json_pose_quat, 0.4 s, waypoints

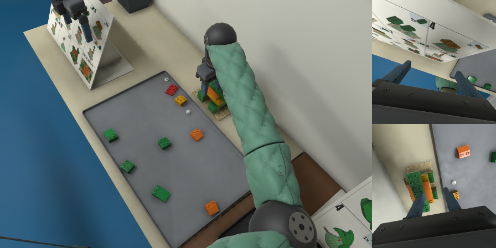R 882 50 892, 1 0 -100, -99 13 -1, 46. L 670 465 997, 0 0 -100, 0 -100 0, 110. Camera 383 -284 1594, 41 35 -84, 71 -70 5
{"right": {"position": [0.882, 0.050, 0.892], "rotation": [0.003, -0.660, 0.751, -0.002], "gripper": 0.046}, "left": {"position": [0.670, 0.465, 0.997], "rotation": [0.001, 1.000, 0.000, -0.001], "gripper": 0.110}}

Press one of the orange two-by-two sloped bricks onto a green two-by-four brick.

{"right": {"position": [0.767, -0.009, 0.845], "rotation": [-0.001, -0.681, 0.732, -0.001]}, "left": {"position": [0.670, 0.466, 0.997]}}
